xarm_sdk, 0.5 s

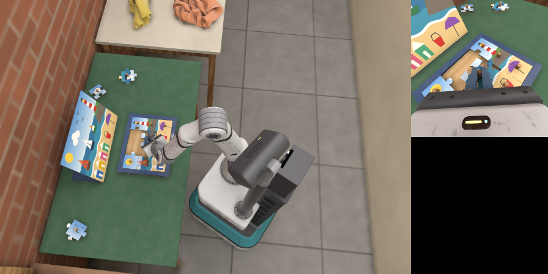R 491 146 81, 75 -24 -62, -29 -96 1, 10. Base. Camera -77 502 1560, 21 -33 -92, -82 -57 1
arm.set_servo_cartesian([490.6, 146.4, 80.7, 179.2, -51.5, -16.4])
arm.set_gripper_position(78)
base.move(0.0, 0.0, 0.0)

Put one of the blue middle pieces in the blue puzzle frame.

arm.set_servo_cartesian([511.3, 121.1, 50.1, 179.1, -52.0, -20.4])
arm.set_gripper_position(1)
